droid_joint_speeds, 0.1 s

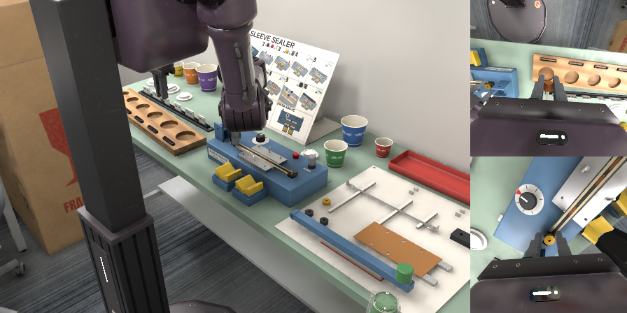R joints 10 -4 -43 77 -54 -85 -33, 343 72 81, 0 -1 -100, -77 -64 1, 29. L joints 53 84 -91 133 -62 -28 129, 248 295 190, 0 0 -100, 5 100 0, 17. Torso joints 948. Base. Camera -479 -870 779, 56 65 -52, 73 -68 -6

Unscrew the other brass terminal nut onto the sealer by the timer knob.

[-0.15, 0.07, -0.03, 0.18, 0.55, -0.04, 0.62, 0.74, 0.00, 0.00, 0.00, 0.01, 0.00, 0.00, 0.00, 1.00, 0.000, 0.000, 0.000, 0.00]
